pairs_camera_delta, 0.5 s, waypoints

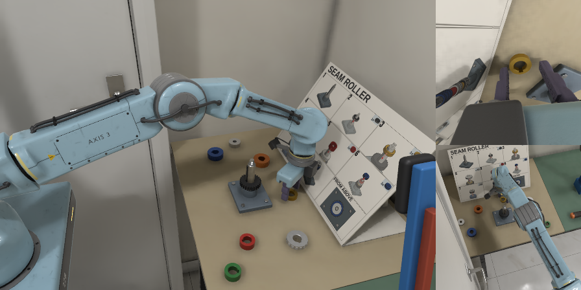R 208 108 933, 0 80 60, -64 46 -62, 48. Base. Camera 668, 0 -80 -60

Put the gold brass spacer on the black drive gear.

position x=+0 y=+9 z=+7 rotation rx=+0.1 ry=-0.1 rz=+0.0 | base forward=+0 left=+0 turn_left=+0.0
